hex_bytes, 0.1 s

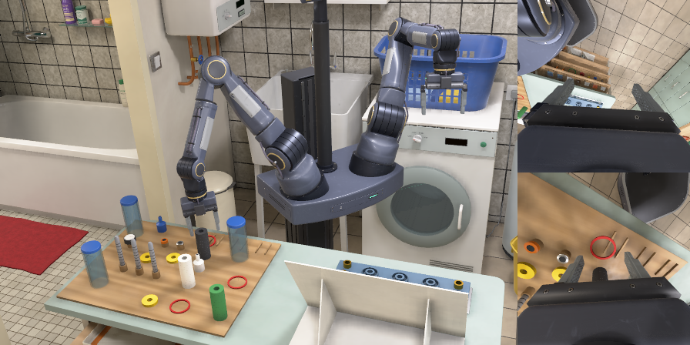R -260 1060 1634, 7 100 -3, 98 -7 17, 76. L 538 772 1797, -2 98 -20, 99 0 -12, 110. Base. Camera 1125, -4 47 88, 100 8 0

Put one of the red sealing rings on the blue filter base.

8168018398008008004F2800800800800800800000800800800
